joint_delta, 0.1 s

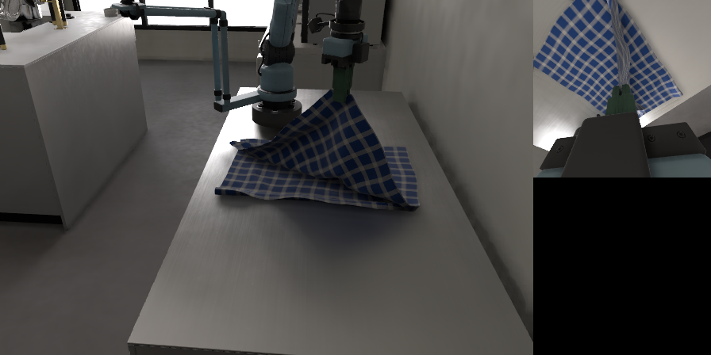R joints 23 22 91 0 90 -33, 408 -176 223, 0 0 -100, 17 -99 0, 2. Camera 1011 -885 540, -67 56 -49, 64 77 0

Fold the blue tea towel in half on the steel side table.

R474472501500500536498
